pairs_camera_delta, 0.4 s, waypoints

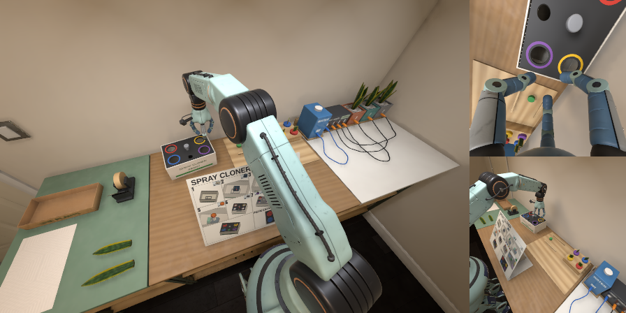R -152 -115 783, -1 64 77, -25 -74 62, 43, tips 0 -29 146, 26 15 147, -26 15 146. Base. Head -18 50. Camera 709, 0 -64 -77

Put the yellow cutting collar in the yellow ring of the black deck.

position x=+142 y=-32 z=+24 rotation rx=-0.1 ry=-8.6 rz=-10.6 grip=+1 thumb thumb_x=+0 thumb_y=+0 thumb_z=+0 index index_x=+0 index_y=+0 index_z=+0 middle middle_x=+0 middle_y=+0 middle_z=+0 | base forward=+0 left=+0 turn_left=+0.0 | head pan=+0.1 tilt=+0.0
